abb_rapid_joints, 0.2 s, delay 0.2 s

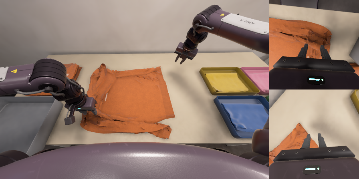R joints 109 38 -115 68 -70 10 -29, 656 -311 163, 26 0 -96, -48 -87 -13, 26. L joints 118 66 -121 140 -78 4 -18, 315 223 113, 0 0 -100, 0 100 0, 44. Torso joints 688. Base. Head 0 55. Camera 126 -14 592, 57 1 -82, 0 -100 -1
T_ROB_R: MoveAbsJ [108.6,37.7,-114.9,67.9,-69.8,10.3,-28.8], vmax, fine, tool0;
T_ROB_R: g_MoveTo 25.7;
T_ROB_L: MoveAbsJ [118.5,65.6,-120.5,140.4,-78.1,3.9,-17.8], vmax, fine, tool0;
T_ROB_L: g_MoveTo 44.0;
Set_torso [688.2];
Set_base [0.0,0.0,0.0];
Set_head [-0.1,55.0];

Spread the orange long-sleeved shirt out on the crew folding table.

T_ROB_R: MoveAbsJ [108.5,37.6,-114.9,67.8,-69.8,10.3,-28.8], vmax, fine, tool0;
T_ROB_L: MoveAbsJ [114.2,61.8,-121.7,133.9,-74.7,1.1,-20.8], vmax, fine, tool0;
T_ROB_L: g_MoveTo 39.9;
